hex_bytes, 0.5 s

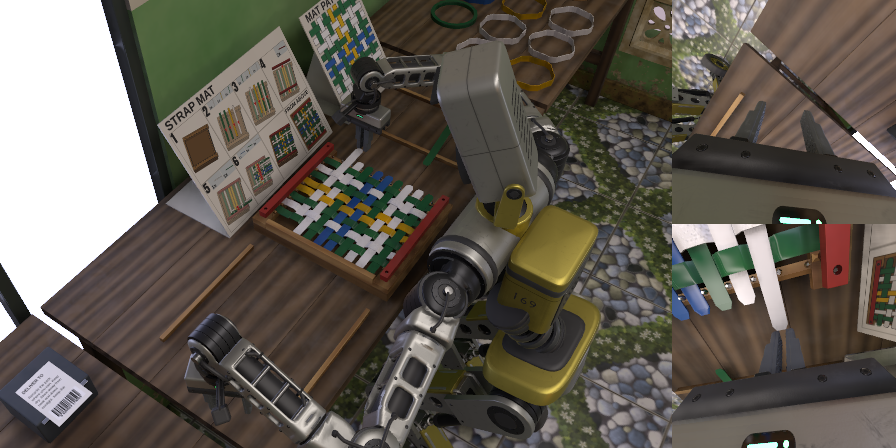R 70 1157 1254, 0 100 0, -83 0 56, 7. L -178 1100 544, 0 100 0, -99 0 11, 50. Base. Camera 1206, 0 76 65, 100 0 0

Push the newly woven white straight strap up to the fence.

8407FA801800800800FF28008008008008008008C4800800800
